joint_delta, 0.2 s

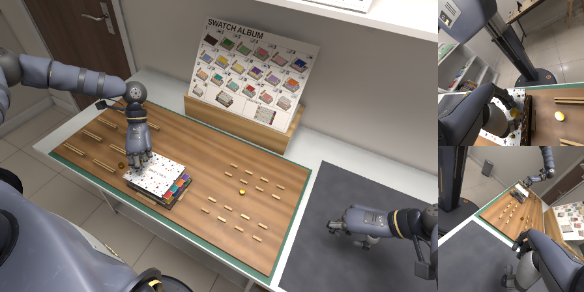R joints 72 74 -84 77 125 -79 -95, 465 -434 115, 0 0 -100, 0 100 0, 17, tips 17 24 107, 17 69 107, 6 43 74, -10 40 66, -21 39 60. L joints 93 49 -115 98 126 -75 -109, 406 210 90, 0 0 -100, 83 56 0, 23, tips 15 -27 124, 23 -65 125, 7 -66 125, -10 -40 63, -22 -40 57. Torso joints 706. Base. Camera 92 -241 748, 58 29 -76, 48 -87 3

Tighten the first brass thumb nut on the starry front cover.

R497500502499499500499501t500499500i500500500m500500499r500500499l500500499 L505584491562500647688501t500500500i500500500m500501500r500500502l501501502 B500500500
